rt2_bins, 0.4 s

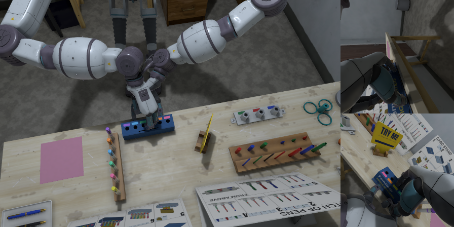R 695 113 80, -2 -16 -99, 88 46 -9, 69, tips 22 13 153, 30 103 154, 6 103 154. L 682 116 22, 80 16 -57, -20 98 0, 62, tips 21 -2 153, 21 -114 155, 9 -54 93. Base. Camera 1138 203 987, -44 1 -90, 1 100 1

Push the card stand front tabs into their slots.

0 127 128 125 128 128 128 101 127 127 128 128 128 128 128 128 128 128 128 127 128 128 128 123 128 128 128 128 128 128 128 128 128 128 128 128
